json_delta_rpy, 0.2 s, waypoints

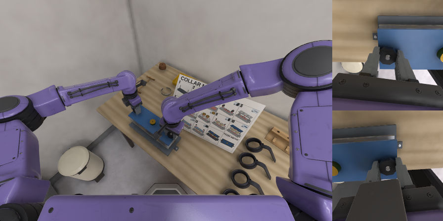R 387 -24 936, 0 -1 -100, -51 -86 1, 34. L 533 165 938, 1 0 -100, -74 -67 -1, 34. Base. Head 0 55. Camera 122 0 1513, 57 0 -82, 0 -100 0

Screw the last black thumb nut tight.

{"right": {"position": {"x": 0.2, "y": 0.1, "z": 0.1}, "rotation": {"roll": 0.0, "pitch": 0.0, "yaw": 3.5}, "grip": 0.54}, "left": {"position": {"x": 0.0, "y": -0.1, "z": 0.1}, "rotation": {"roll": 0.0, "pitch": 0.0, "yaw": 3.5}, "grip": 0.53}}
